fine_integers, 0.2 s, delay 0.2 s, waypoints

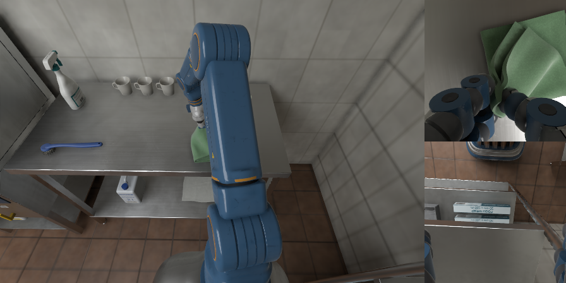R 379 11 1100, 0 0 -100, 0 100 0, 115, tips 0 -72 116, 15 70 117, -15 70 117. L -66 662 1017, 18 4 -98, -1 -100 -4, 0, tips 0 13 117, 16 -9 120, -17 -8 120. Camera -20 75 1633, -1 62 -79, 100 1 0
37912,1099,110041,-14,-31409,3,11460,0,-7162,11576,1531,7044,11744,-1531,7044,11744,-6640,66201,101699,-30917,171,-2770,0,0,1281,11676,1568,-928,12003,-1654,-788,11958

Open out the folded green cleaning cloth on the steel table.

37864,1079,110077,-14,-31413,1,11460,0,-7162,11576,1532,7043,11744,-1532,7043,11744,-9577,66166,102326,-30982,146,-2695,9,0,619,11319,1514,-455,11775,-1541,-416,11813
